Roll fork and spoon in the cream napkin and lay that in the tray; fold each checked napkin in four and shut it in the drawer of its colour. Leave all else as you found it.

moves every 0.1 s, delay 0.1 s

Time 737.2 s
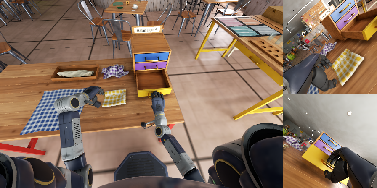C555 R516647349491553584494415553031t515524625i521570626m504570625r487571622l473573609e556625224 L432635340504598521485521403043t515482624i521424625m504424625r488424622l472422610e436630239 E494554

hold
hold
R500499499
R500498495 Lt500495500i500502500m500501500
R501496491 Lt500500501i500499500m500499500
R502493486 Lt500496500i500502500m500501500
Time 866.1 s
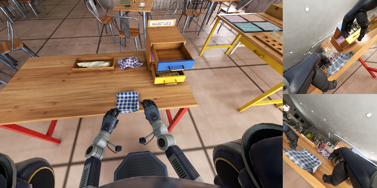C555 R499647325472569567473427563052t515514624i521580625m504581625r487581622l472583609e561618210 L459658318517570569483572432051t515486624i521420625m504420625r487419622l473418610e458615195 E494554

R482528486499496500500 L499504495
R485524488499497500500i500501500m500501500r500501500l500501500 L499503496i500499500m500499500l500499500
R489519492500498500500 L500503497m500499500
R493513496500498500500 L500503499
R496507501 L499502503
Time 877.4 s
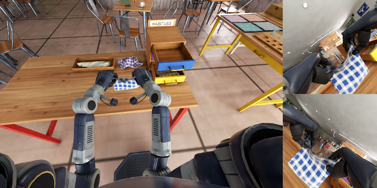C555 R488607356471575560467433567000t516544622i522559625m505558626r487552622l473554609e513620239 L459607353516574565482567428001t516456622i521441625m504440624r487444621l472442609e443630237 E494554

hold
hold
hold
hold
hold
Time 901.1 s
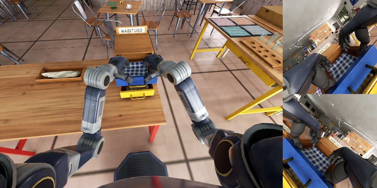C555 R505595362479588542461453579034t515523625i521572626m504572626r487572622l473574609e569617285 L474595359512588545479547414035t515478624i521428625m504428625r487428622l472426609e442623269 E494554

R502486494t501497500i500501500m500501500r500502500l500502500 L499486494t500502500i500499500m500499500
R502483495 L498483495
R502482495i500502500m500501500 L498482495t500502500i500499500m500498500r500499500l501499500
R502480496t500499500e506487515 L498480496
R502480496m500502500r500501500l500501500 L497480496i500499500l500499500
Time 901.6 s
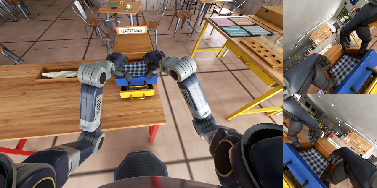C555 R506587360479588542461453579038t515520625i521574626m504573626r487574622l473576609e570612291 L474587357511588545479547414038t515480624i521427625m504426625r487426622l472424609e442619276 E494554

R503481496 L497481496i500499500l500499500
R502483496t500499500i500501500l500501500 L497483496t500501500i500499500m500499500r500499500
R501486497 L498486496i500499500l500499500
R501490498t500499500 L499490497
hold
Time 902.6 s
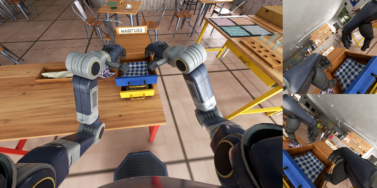C555 R507578358479588543462452579041t515519625i521575626m504575626r487575622l473577609e571608296 L472578355511589545479547414041t515481624i521425625m504425625r487425622l472423609e442615282 E494554

R498501484505503502500 L485497493
R498501482505504502500t500501500m500499500 L483496492
R498502481505504502500 L480496491501500500500
R499502480506504502500r501499500l500499500 L479496491m500501500
R498502480506504502500 L478496491501500499500
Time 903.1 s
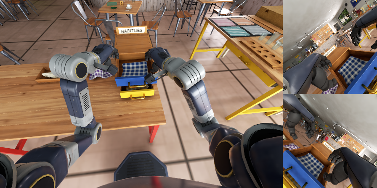C555 R507579350479582553469443576040t515519625i521574626m504574626r487575622l473577609e569615288 L462576351512588547479548415041t515481624i521425625m504425625r487425622l472423609e439616281 E494554

R497502480506504502500i500499500r500499500 L478496491
R497503480507504503500e492516475 L477497491501500500500
R497503481507504503500t500501500m500499500e492516471 L477496491i500501500r501501500l500501500
R496503484506504502500e489514471 L479496493
R495503487506504501500e487512470 L481497494
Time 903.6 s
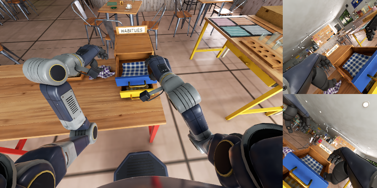C555 R505580340480574564478433571038t515520625i521574626m504573626r487574622l473577609e564624274 L450574347512587548479550416041t515481624i521426625m504426625r488425622l472423609e434616280 E494554

R493506488506505501500e486513466 L480500494
R491509489506505501500r500499500l500499500 L480501494
R488512490507505501500 L479503494
R486515491507505502500 L478504494
R484518491507505502500 L477505494
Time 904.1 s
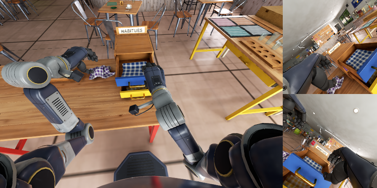C555 R500585335484565574486424564038t515520625i521573626m504573626r487573622l473576609e553630247 L439575344512587548479550416040t515481624i521426625m504426625r488425622l472423609e430617277 E494554

R483520491507505501500t500501500i500499500 L476506494
R482521491507504501500 L477507495
R482521492506504501500 L479507496
R484521493505504500500e492490474 L481507496
R487519494505503500500m500499500l499499500 L482506496
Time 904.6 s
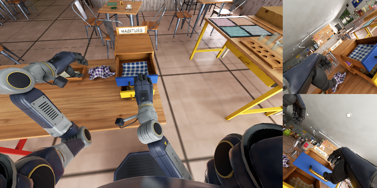C555 R491596332490556582492417556037t515521625i521573626m504573626r487573622l473576609e543624220 L427579342512587548479550416040t515481624i521426625m504426625r488425622l472423609e428619273 E494554

R492515495504502501500 L485505496
R495512497 L488504497
R498509501501501500500 L492503498
R501507504 L496501498
R501506506 L499500499
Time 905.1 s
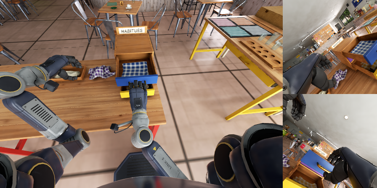C555 R487603332491553584494415553036t515521625i521573626m504572626r487573622l472575609e545624220 L421582341512587548479550416040t515481624i521426625m504426625r488425622l472423609e427619272 E494554

R500505509
R500505510
R500505510e498504510
R500504509e498503508
R500503506
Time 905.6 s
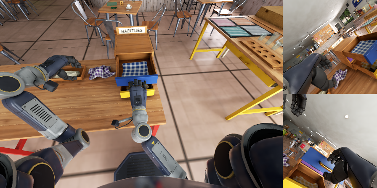C555 R487606337491553584494415553036t515521625i521573626m504572626r487573622l472575609e544626225 L420582341512587548479549416040t515481624i521426625m504426625r488425622l472423609e426619272 E494554

R501501503
hold
hold
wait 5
R500501501 L502499499
R500503504
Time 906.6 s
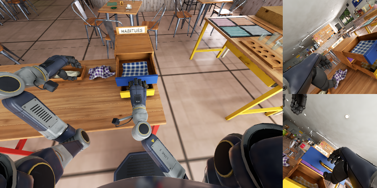C555 R487607338491553584494415553036t515521625i521573626m504572626r487573622l472575609e544627227 L421582341512587548479549416040t515481624i521426625m504426625r488425622l472423609e426619272 E494554

R500504507
R500504507
R501504506
R501502503
R500500501
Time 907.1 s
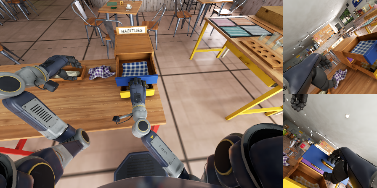C555 R487609342491553584494415553036t515521625i521573626m504572626r487573622l472575609e545628231 L421582341512587548479549416040t515481624i521426625m504426625r488425622l472423609e427619271 E494554

hold
R501500499
Rt500505500i500495500m500495500r500495500l500496500
Ri500494500m500494500l500495500
Rt500505500r500495500l500495500
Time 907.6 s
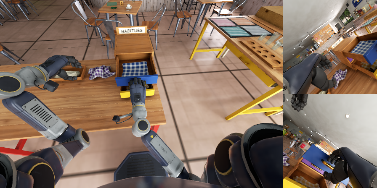C555 R486609342491553584494415553029t515524625i521569626m504569626r487570622l472572609e546628231 L421582341512587548479549416040t515481624i521426625m504426625r488425622l472423609e427619272 E494554

Rt500508498i500496499m500498499r500497500
Rt499503500i500496500m500496500r500497500l500496500
Rt499504500i500495500m500495500r500495500l500494500
Rr500495500
Rt500504500i500497500m500497500r500495500l500496500
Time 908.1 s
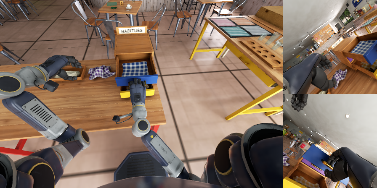C555 R486609342491553584494415553017t515530624i521562625m504562625r487563622l472564609e546628231 L421582341512587548479549416040t515481624i521426625m504426625r488425622l472423609e427619272 E494554

Rt501506498i500496499m500498499
Rt502514496i499492498m500496499r500499500
Rt500502500i500498500m500499500r500496500l500496500
Rt501509497i500496498m500497499r500495500l500495500
Rt502519492i500491496m500495498
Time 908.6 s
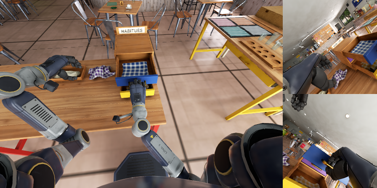C555 R486609342491553584494415553005t516537623i521557624m504559625r487558622l472560610e546628231 L421582341512587548479549416040t515481624i521426625m504426625r488425622l472423609e427619272 E494554

Rt503528486i499486494m501492496
Rt503525487i499489495r501494498
Rt503524488i499488495m500495498r501493497l500498500
Rl501497499
Rt503524488m500496499
Rt504526487i499488495l501497499
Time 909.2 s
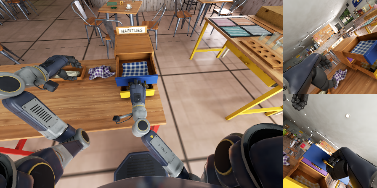C555 R486609342491553584494415553000t516541622i521552623m504553623r488554621l472557609e546628231 L421582341512587548479549416040t515481624i521426625m504426625r488425622l472423609e427619271 E494554

Rr501496498l500498500
Rm500496499
hold
Rm500497499l501497499
R501497498
R501497501
R500497504r500497499
R500496508500500501500t504528486i499490496l501499500
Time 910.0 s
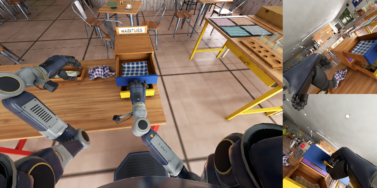C555 R486609344491553584494415553000t516541622i521550623m504551623r488554621l472555609e546629234 L421582341512587548479550416040t515481624i521426625m504426625r488425622l472423609e426619271 E494554

R500497510m500499499e520505538 L500500499
R500498511
R500498512l501498499e530498556
R500498513e522495549
R500498516
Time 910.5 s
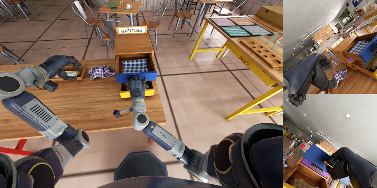C555 R485609351491553584494415552000t516541622i521551623m504551623r488553621l472556609e558629257 L421582341512587548479549416040t515481624i521426625m504426625r488425622l472423609e426619271 E494554

R500497519
R499497522i499490495l501498500
R499497524
R499497525
R499496526
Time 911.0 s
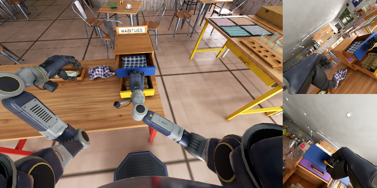C555 R484609363491553584494415553000t516541622i520550623m504551622r488553621l472556610e560625273 L421582341512587548479549416040t515481624i521426625m504426625r488425622l472423609e426619271 E494554

R499496527l501497499
R499497527
R499496526m500499500
R499496525l500498499e498487524
R500496524
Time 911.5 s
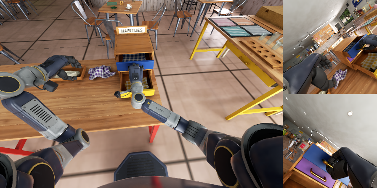C555 R482609378491553584494415553000t516541622i520550623m504551623r488553621l472556609e558619285 L421582341512587548479549416040t515481624i521426625m504426625r488425622l472423609e427619271 E494554

R500496522
R500496520
R501496516
R501496513
R501497510
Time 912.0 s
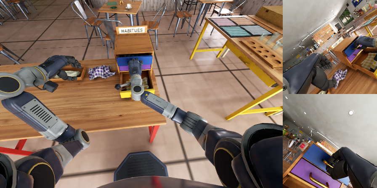C555 R481609388491553584494415553000t516541622i520550623m504551623r488553621l472556609e556615292 L421582341512587548479549416040t515481624i521426625m504426625r488425622l472423609e427619271 E494554

R502497509
R502497508
R501497507
R502497506
R502497505t505529485i500489495m500498499
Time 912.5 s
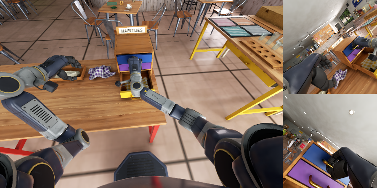C555 R481609393491553584494415553000t516541622i520550623m504551623r488553621l472556609e555613295 L421582341512587548479549416040t515481624i521426625m504426625r488425622l472423609e427619271 E494554

R502497503r500499500
R502497502
Rm500499500
Rt504528486r500498499
hold
Ri498490495
hold
R502497499
R502496500
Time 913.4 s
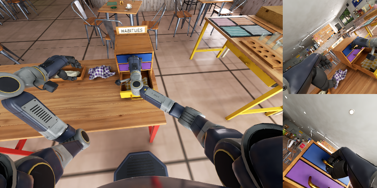C555 R481609395491553584494415553000t516542622i522550623m504550623r487553621l473556609e554612296 L421582341512587548479549416040t515481624i521426625m504426625r488425622l472423609e427619271 E494554

R501496501
R501497501t504529485
R501497501
hold
Ri498489495
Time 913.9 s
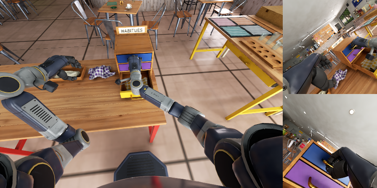C555 R480609396491553584494415553000t516542622i522550623m504550623r487553621l473556609e554611297 L421582341512587548479549416040t515481624i521426625m504426625r488425622l472423609e427619271 E494554

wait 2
Rt502515494i499495498r500499500l500499500
Rt500501500i500500499m500499500r500499500l500500501
Rt500499500i500501500m500502500r500502500l500502500
Rt500499499i500503500m500503500r500503500
Rl500503499
Ri500501500
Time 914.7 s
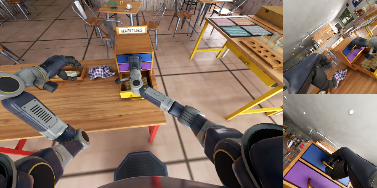C555 R480609397491553584494415552002t517536623i522553623m504553623r487556621l473558609e554611297 L421582341512587548479549416040t515481624i521426625m504426625r488425622l472423609e427619271 E494554

Rt499496500i500507501m500508501r500508500l500507500
R501500498t499494501i500508502m500509502r500508500l499507500
Rt498492501i499508502m500509502r500507500
Rt499496501i499505501
Rt499494500i499508500m500507500r500506500l500506500
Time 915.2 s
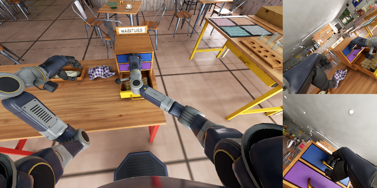C555 R480609397491553584494415553018t515529624i521562625m504563625r487564621l472566609e554611297 L421582341512587548479549416040t515481624i521426625m504426625r488425622l472423609e426619271 E494554

Rt500496500
R501499498
hold
Rt500494500i500505500m500505500r500505500l500505500
hold
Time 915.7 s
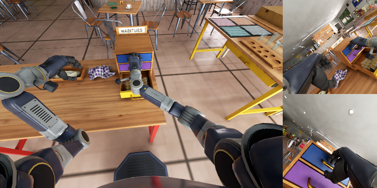C555 R481609396491553584494415553029t515525624i521569625m504569625r487570621l473572609e554612297 L421582341512587548479549416040t515481624i521426625m504426625r488425622l472423609e426619271 E494554

hold
hold
R500498497
R501497495
R501495493
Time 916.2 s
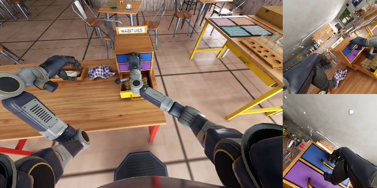C555 R481608395491553584494415553038t515520624i521573625m504573625r487574621l473576609e554612297 L421582341512587548479549416040t515481624i521426625m504426625r488425622l472423609e426619271 E494554

R501493491
R502492489
R502491487
R502491486e504502497
R502491485e504501497
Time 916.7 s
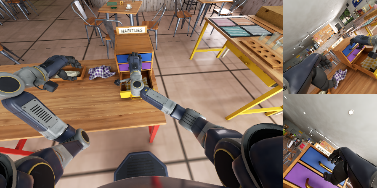C555 R481604390491553584494415553038t515520624i521573625m504573625r487574621l473576609e556614295 L421582341512587548479549416040t515481624i521426625m504426625r488425622l472423609e426619271 E494554

R503492485
R504492486499500500500
R506492486497499499500m500501500
R508492486495498499500
R510492485494498499500
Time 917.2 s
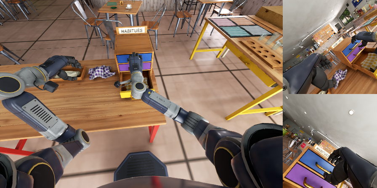C555 R483601382490557582493418556038t515520624i521573625m504574625r487574621l473576609e559616291 L421582341512587548479549416040t515481624i521426625m504426625r488425622l472423609e427620271 E494554

R512491484493497499500
R513492484492497499500i500501500r500501500l500501500
R514493485492497499500
R513494486492496499500e513498499
R513495486492496499500e513497500
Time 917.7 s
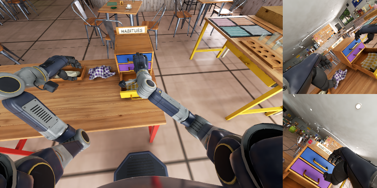C555 R490597374487568572487427567039t515520624i521574625m504574625r487575621l473577609e564617288 L421582341512587548479550416040t515481624i521426625m504426625r488425622l472423609e427620271 E494554

R513497486492496499500e512498498
R513499487493496498500e512499496
R514502487493496498500e512499496
R515503488493496498500
R516504488492495498500
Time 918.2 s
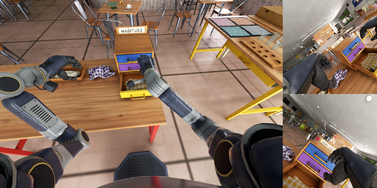C555 R497598367484578561480437575039t515520624i521574625m504574625r487575621l473577609e571616286 L421582341512587548479549416040t515481624i521426625m504426625r488425622l472423609e426619271 E494554

R516504488492495498500
R515504489493495498500
R514505491494496498500
R512504492495496498500
R510503493496497498500
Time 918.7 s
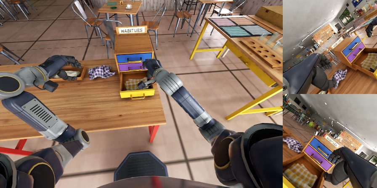C555 R505601362482585550471447580039t515520624i521574625m504574625r487575621l473577609e578615282 L421582341512587548479549416040t515481624i521426625m504426625r488425622l472423609e426619271 E494554

R506502495497498499500
R503501497
hold
hold
hold
R496504502497501499500t500499500i500501500m500501500r500501500l500501500
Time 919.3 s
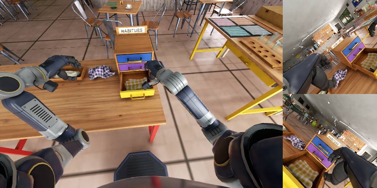C555 R506601360482586547469450581039t515520624i521574625m504574625r487575621l473577609e579615281 L421582341512587548479549416040t515481624i521426625m504426625r488425622l472423609e426619271 E494554

R492508504494503499500t500498500i500502500m500502500l500502500
R489510506493504498500r500501500
R487511508491504498500t500498500m500502500r500502500
R485512508490505497500
R485514509490505497500t500498500i500501500l500501500e485485527
